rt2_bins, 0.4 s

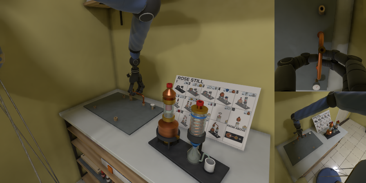R 861 -47 82, 3 5 -100, 100 -5 3, 6, tips 0 -15 157, 15 13 159, -15 14 159. Base. Camera 102 -747 535, 68 62 -38, 65 -75 -5

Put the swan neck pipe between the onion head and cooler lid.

0 129 128 131 128 128 128 255 128 128 128 128 128 128 128 128 128 128 128 128
